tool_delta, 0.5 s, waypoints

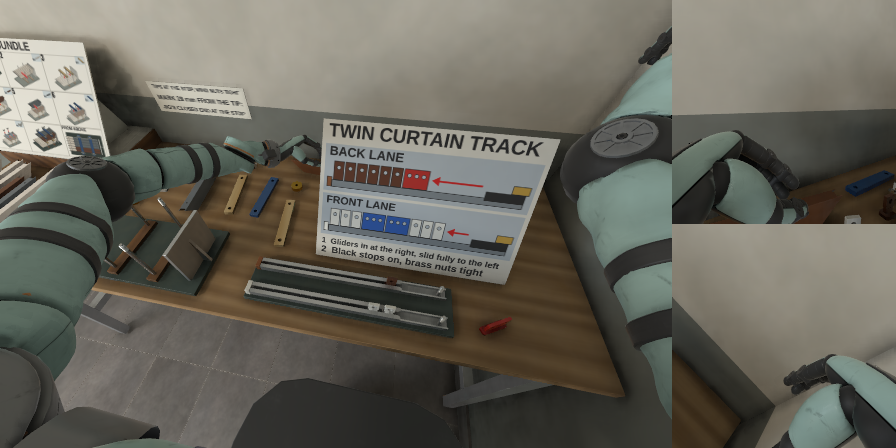R 471 173 408, 0 100 0, 20 0 98, 81, tips 13 -10 103, 18 89 104, 3 89 105. L -47 440 558, 81 58 -11, -33 27 -91, 10, tips 13 -28 105, 17 -51 106, 4 -51 105. Base. Head 12 46. Camera 545, -2 79 62, 100 2 0

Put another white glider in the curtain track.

R500499500 L509486579501500499499t500500500 B500500500 E501500
